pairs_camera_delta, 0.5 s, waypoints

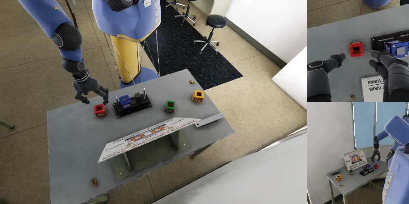R -310 -8 765, -2 54 84, 99 -10 9, 67, tips 0 -46 176, 15 44 178, -15 44 178. Base. Camera 783, 3 -54 -84

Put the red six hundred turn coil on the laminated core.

position x=-2 y=+29 z=+39 rotation rx=+0.2 ry=-5.8 rz=-8.8 grip=+1 thumb thumb_x=+0 thumb_y=+0 thumb_z=+0 index index_x=+0 index_y=+0 index_z=+0 middle middle_x=+0 middle_y=+0 middle_z=+0 | base forward=+0 left=+0 turn_left=+0.0
